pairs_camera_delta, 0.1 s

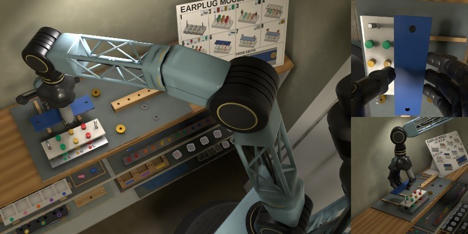R -330 -15 1107, -13 49 86, -52 -77 37, 44, tips 0 -34 175, 30 33 178, 0 33 178, -30 33 177. Camera 1108, 12 -49 -86

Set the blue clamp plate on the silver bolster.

position x=+17 y=+24 z=-14 rotation rx=-0.2 ry=+0.2 rz=-0.2 grip=-15 thumb thumb_x=+0 thumb_y=+20 thumb_z=-6 index index_x=+0 index_y=-12 index_z=-3 middle middle_x=+0 middle_y=-12 middle_z=-3 ring ring_x=+0 ring_y=-11 ring_z=-2
